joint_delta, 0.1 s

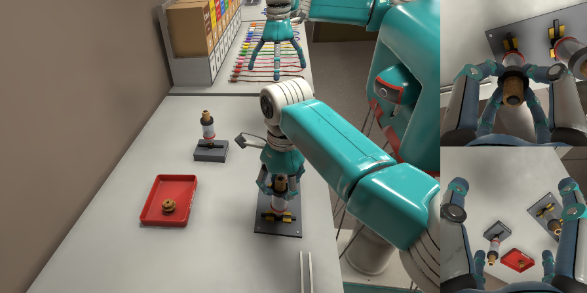R joints 93 29 -50 91 96 -114 -7, 416 -49 256, 0 0 -100, 0 100 0, 126, tips 0 -73 123, 72 0 123, 0 72 123, -72 0 123. L joints 67 71 -56 118 -87 94 0, 404 286 119, 0 0 -100, 48 -88 0, 32, tips 0 23 123, 23 0 122, 0 -23 123, -23 0 123. Torso joints 456. Base. Camera 425 689 564, 19 -76 -63, -98 -16 -10

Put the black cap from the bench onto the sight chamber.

R500500500499500500500500 L498497500499497502405486t500485493i478503489m501523488r520503490 B500500500
